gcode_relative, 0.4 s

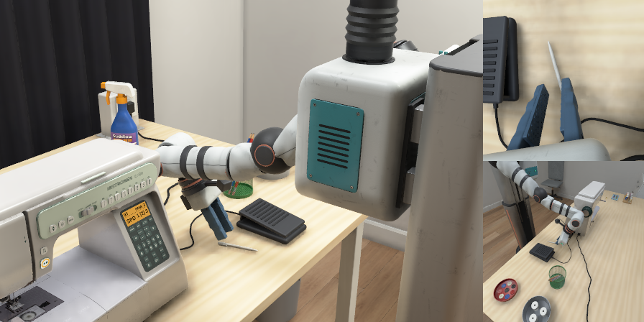R 436 -168 36, -47 -12 -87, -25 97 0, 26. Camera -267 721 699, 54 -74 -40, -81 -59 0

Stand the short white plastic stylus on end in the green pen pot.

G91 G1 X-0.1 Y-0.1 Z-2.9
